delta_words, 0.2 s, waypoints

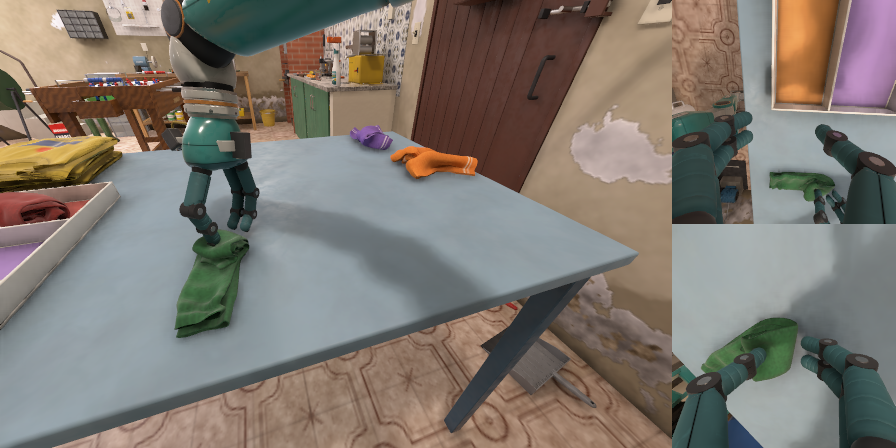R -160 202 288, -6 98 -21, 27 22 94, 38, tips 0 -28 145, 12 26 147, -12 26 147. L -345 117 107, 0 100 0, -29 0 96, 69, tips 0 44 145, 12 -43 147, -12 -43 147. Base. Head -17 34. Camera 235, 0 57 82, 100 0 0

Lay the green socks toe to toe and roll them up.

R left 2 down 3 near 1 close 1t500501500i500500500m500500500 L right 1 ccw 1 close 1t500500500i500500500m500499500 B500500500 E500499
